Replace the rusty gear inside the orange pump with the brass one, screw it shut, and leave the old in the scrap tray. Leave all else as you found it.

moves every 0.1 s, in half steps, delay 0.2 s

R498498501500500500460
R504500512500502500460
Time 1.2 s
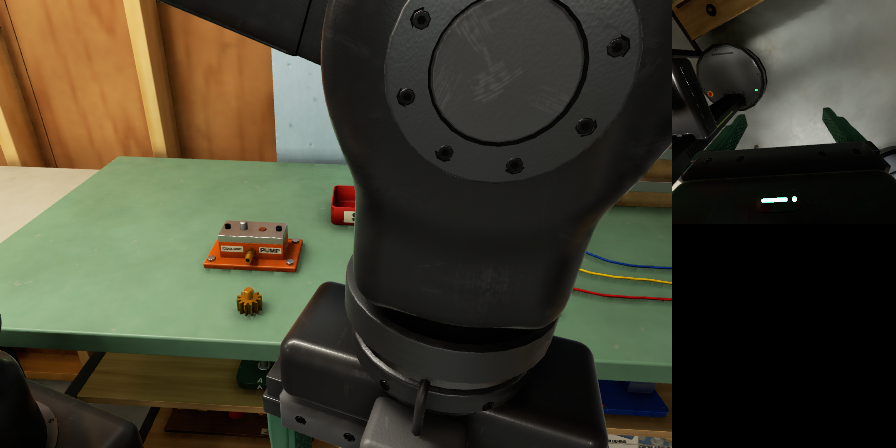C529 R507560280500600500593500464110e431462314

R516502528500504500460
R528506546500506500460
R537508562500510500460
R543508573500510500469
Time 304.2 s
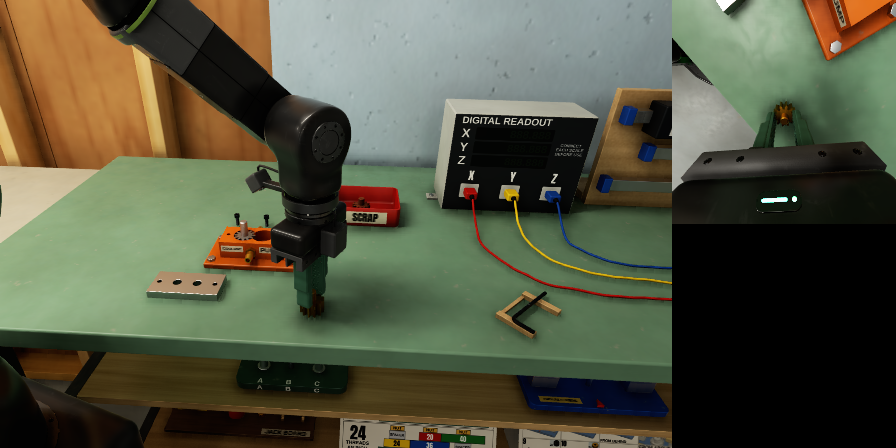C529 R491596371500600499550501587024e436467348

hold
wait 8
R498488501500498500500
R498474501500494500500
R497460502500492500500
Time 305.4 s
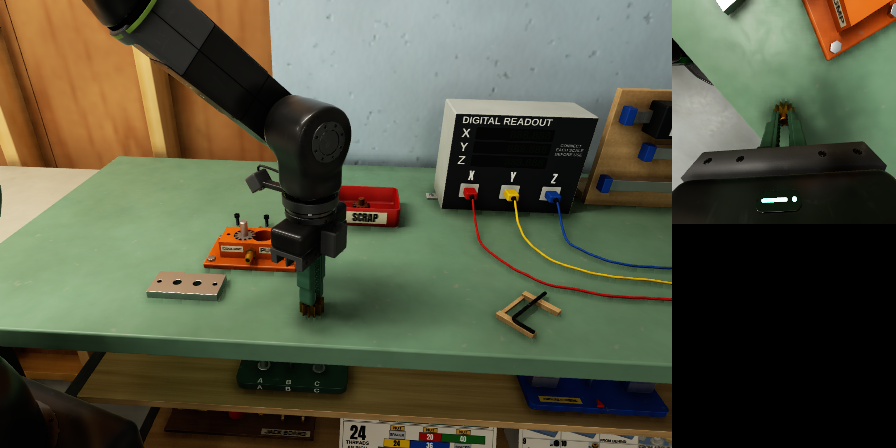C529 R491596371500600499550501587011e436467348

R495452506502490499500
R489456515500486500500
R482466526500486500500
R478478538500486500500
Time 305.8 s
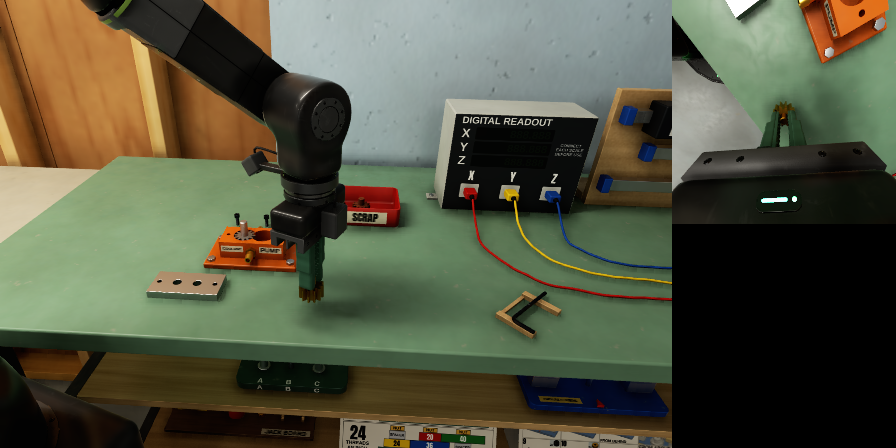C529 R491589372501600500545500589011e431465344

R476486545500484500500
R472490547500482500500
R471492548501482502500
R472492550501484502500
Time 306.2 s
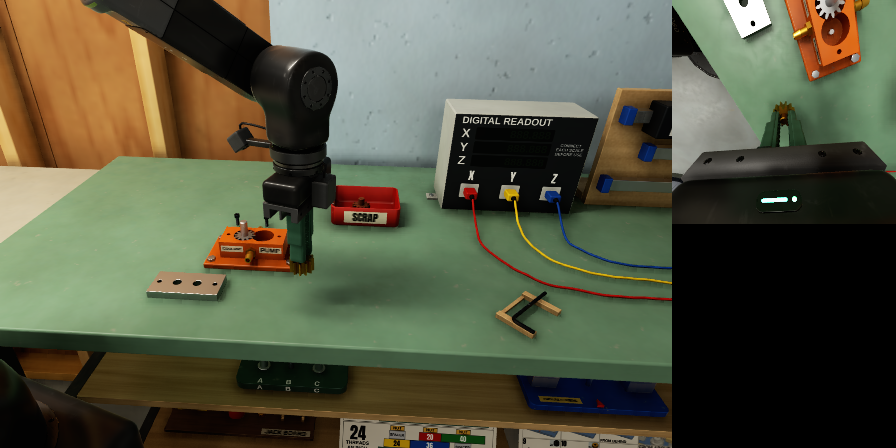C529 R487583380501600499534501594011e427464344

R474494549500484500500
R472494547500484500500
R471494546502484499500
R469494542503486500500
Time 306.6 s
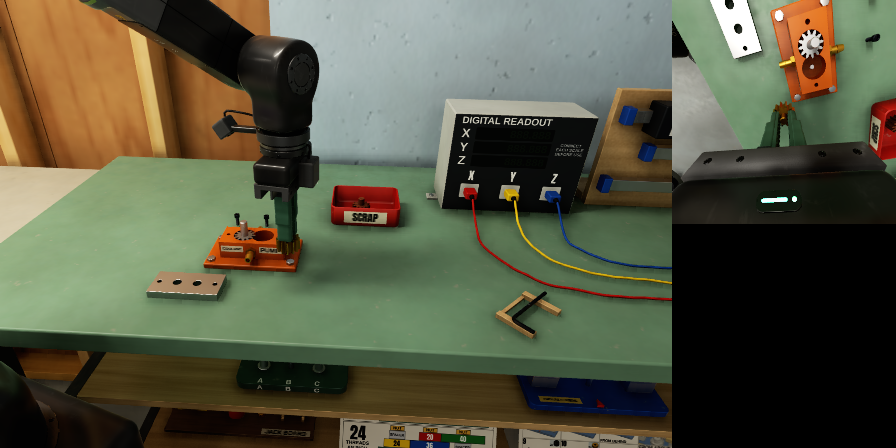C529 R481582391501600499521501598011e424464348

R465494540501488502500
R464500536500490500500
R465508530500492500500
R478514518500494500500
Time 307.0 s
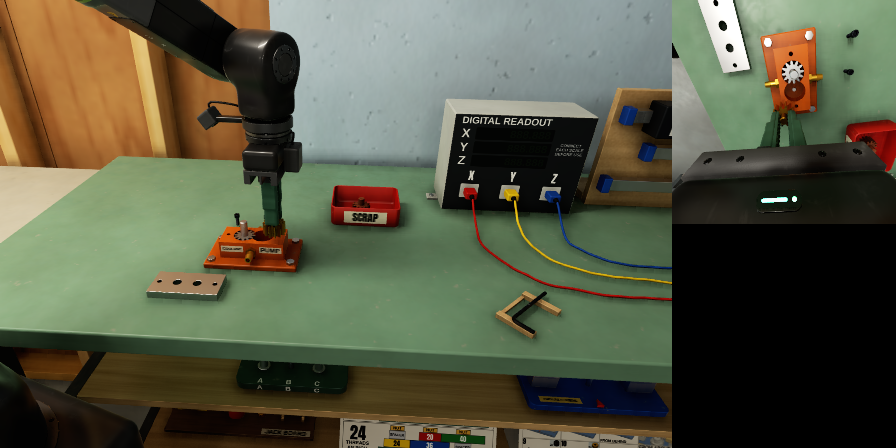C529 R475581401501600500511500599011e422464351

R490514507
R497508500
R499502498
hold
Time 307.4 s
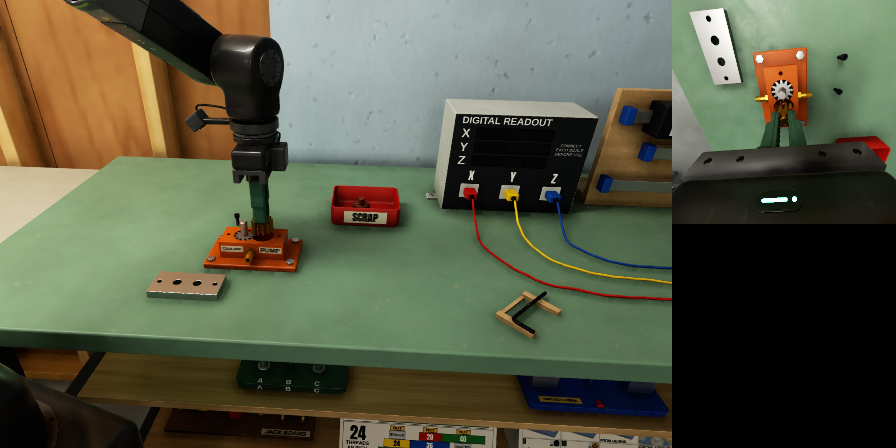C529 R470584406501600499506501600011e421465354

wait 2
R500500497
R500502497501500502500
R502502499
R502502499
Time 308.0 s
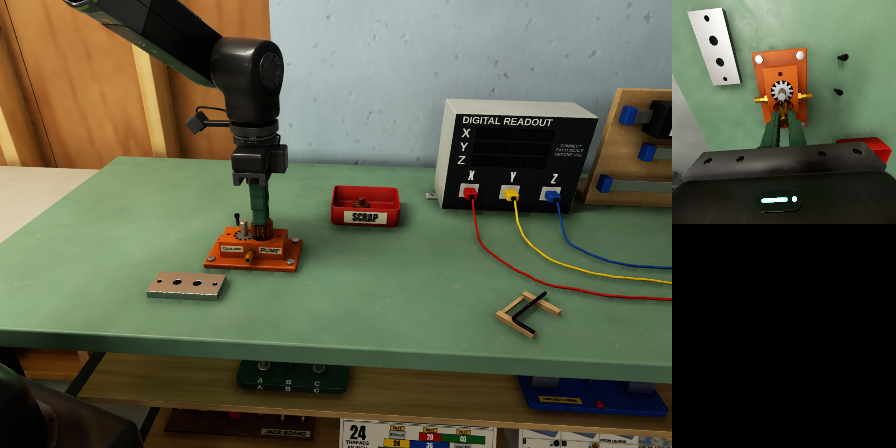C529 R470585406501600499506501600011e422465354

hold
hold
hold
hold
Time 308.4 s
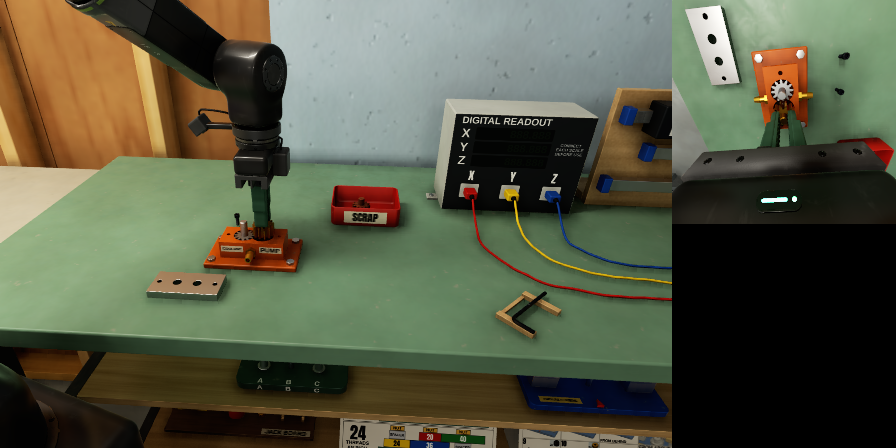C529 R470585406500600500506500600011e422466355

hold
R498498497
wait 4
R497500500502500499500
hold
R498502497
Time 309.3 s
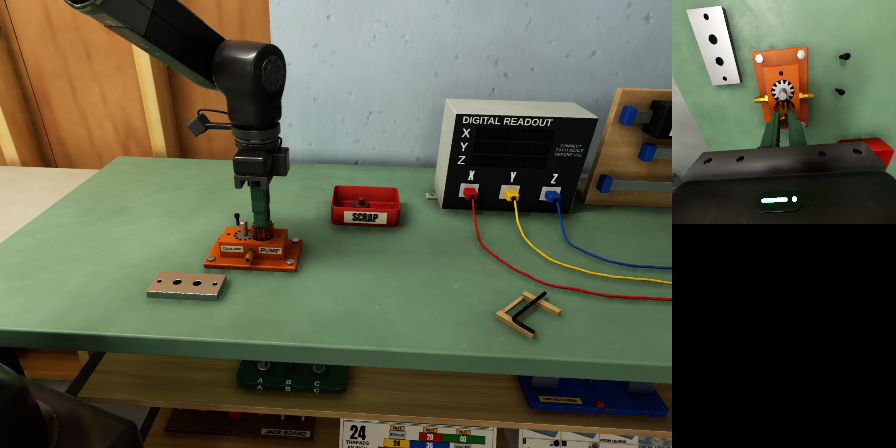C529 R470585405500600500506500600011e422466355

R499502498
R499502498
R499502498
R499502498
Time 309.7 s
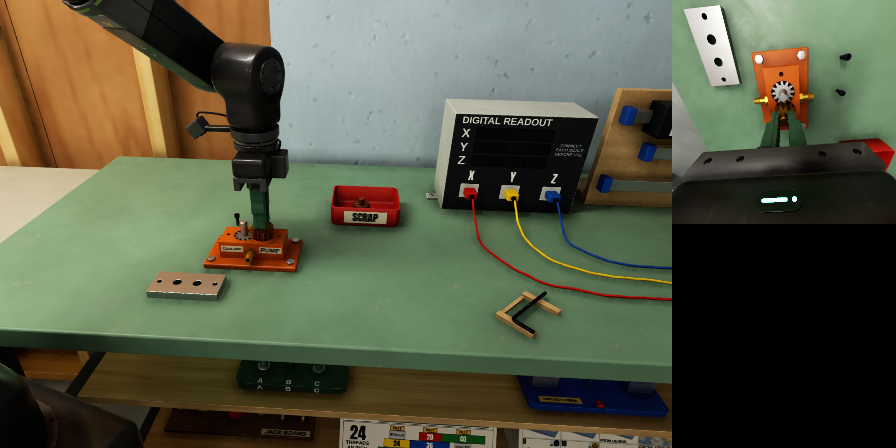C529 R470586405500600500506500600011e422466355

R499504498
R499504498
R499504498
R499504498
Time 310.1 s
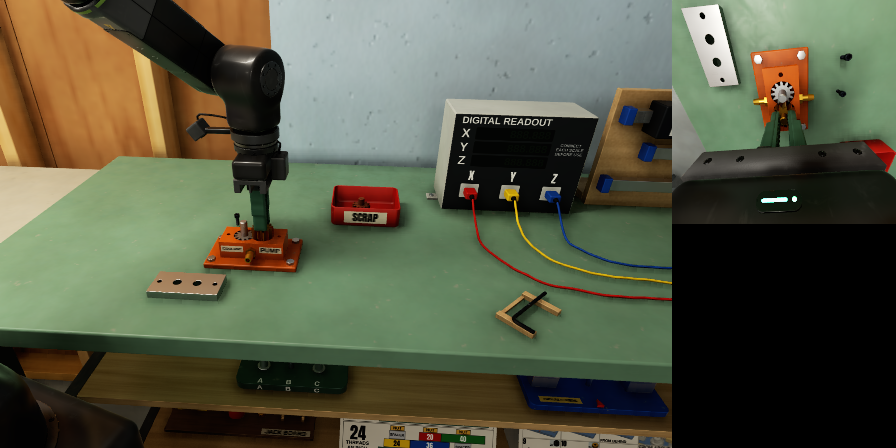C529 R470587406500600500506499600011e422466355

hold
R499502498
hold
R499502498
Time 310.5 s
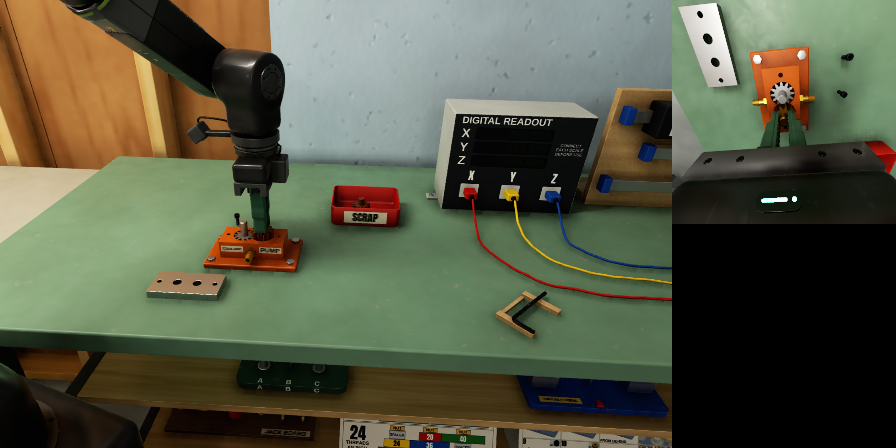C529 R470588406500600500506499600011e423466356

R499502498
R500504497
R500504497
hold
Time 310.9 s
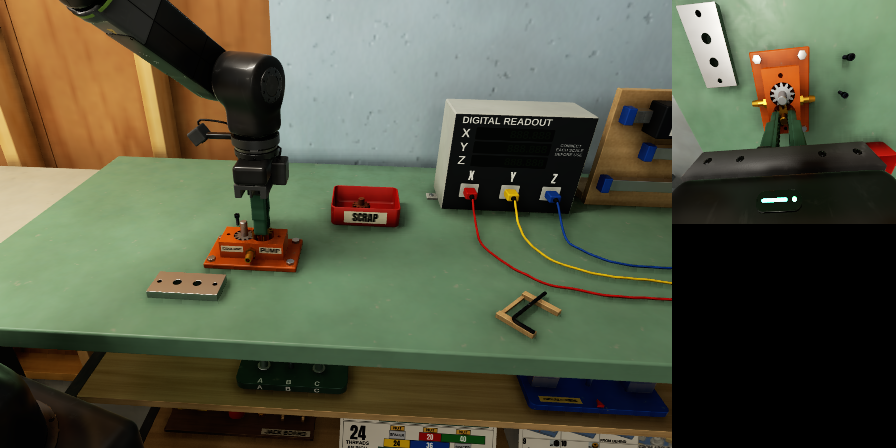C529 R470589406500600501506499600011e423466356

R499502498
R498504497
R498504497
R499502496
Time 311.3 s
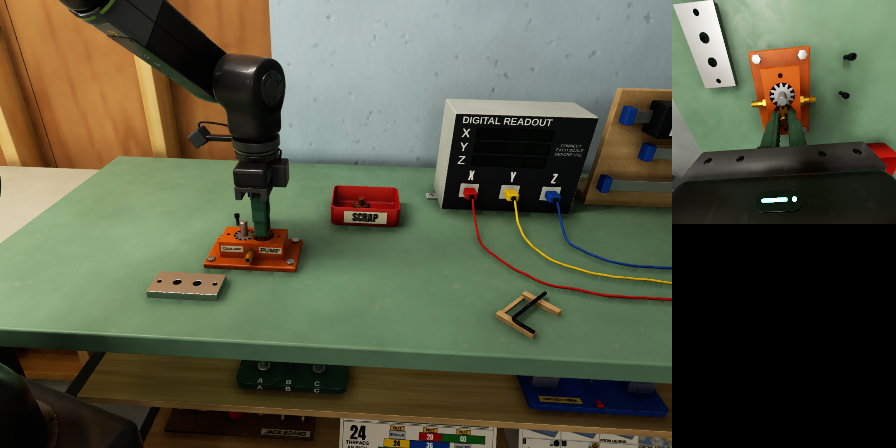C529 R470590406500600501506499600011e423467357

R499502498
R499504498
hold
R499500498
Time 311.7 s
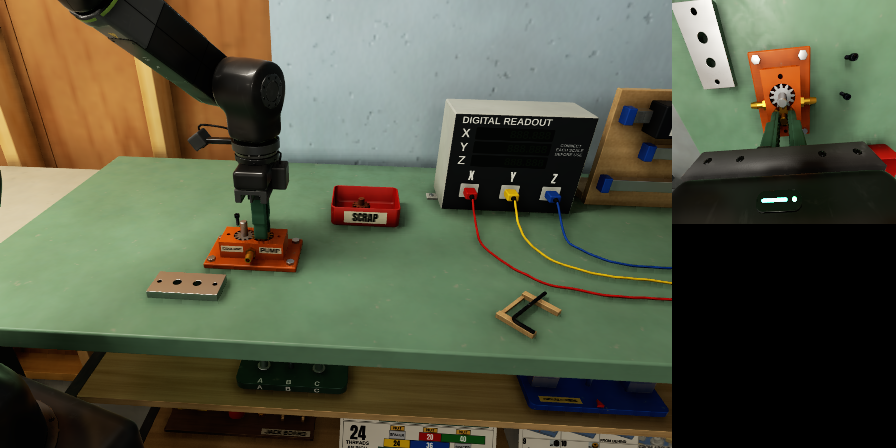C529 R470591406500600501506499600011e424467357

hold
hold
R499502498500500500515
R499502498500500500513
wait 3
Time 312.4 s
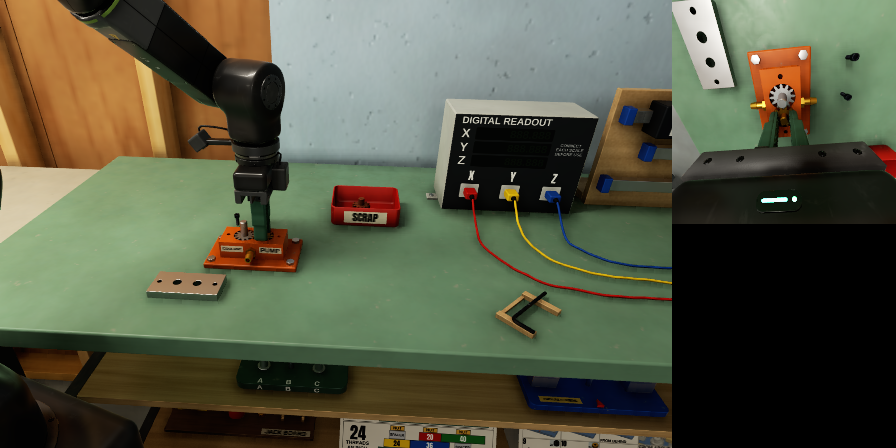C529 R470591406501600500506500600025e424467358

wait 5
R499496498500500500521
R499490498
R500484497
R500480497
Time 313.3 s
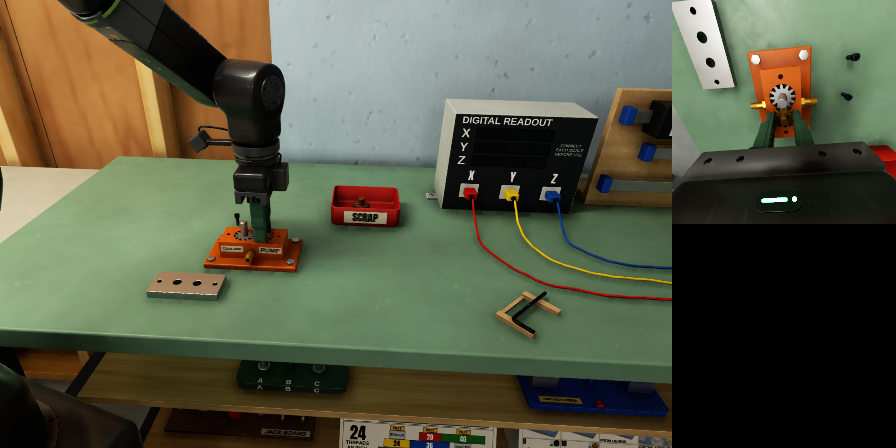C529 R470591405500600500506500600024e424467358

R500480500
R500480500
R500484500
R500490500
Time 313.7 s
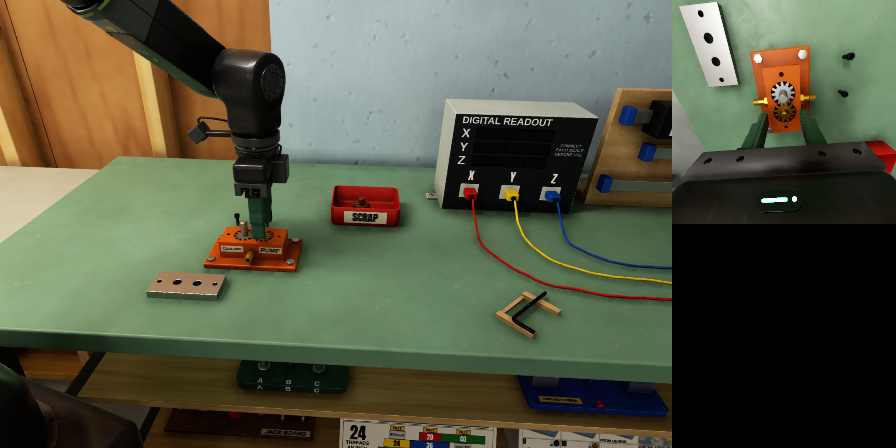C529 R470588405500600500506500600045e423466356

hold
hold
hold
R493492493500500500516
